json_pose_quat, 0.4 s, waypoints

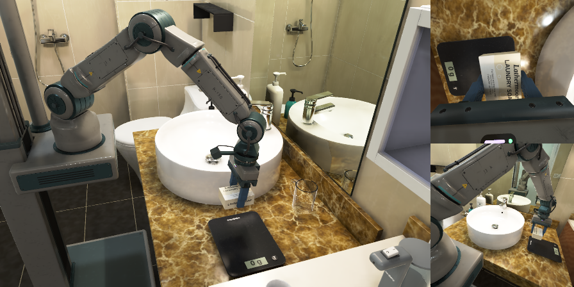R 498 -348 126, -14 0 -99, 1 100 0, 60. Camera 210 -1033 730, 26 82 -50, 95 -30 1
{"arm": {"position": [0.498, -0.348, 0.126], "rotation": [0.072, -0.003, -0.997, 0.001], "gripper": 0.060}}

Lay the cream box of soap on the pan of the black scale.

{"arm": {"position": [0.501, -0.361, 0.055], "rotation": [0.067, -0.001, -0.998, 0.003], "gripper": 0.050}}
